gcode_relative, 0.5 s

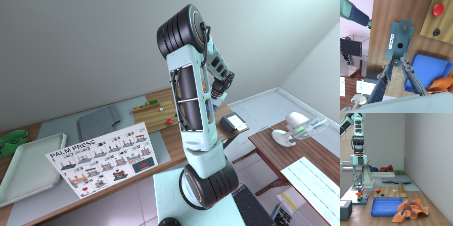R 398 -225 152, 0 1 -100, 77 63 0, 28. Base. Camera -5 119 736, 62 -13 -78, -21 -98 0

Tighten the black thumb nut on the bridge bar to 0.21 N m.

G91 G1 X0.0 Y0.0 Z0.0 A0.2 B0.0 C-0.5 S44.2
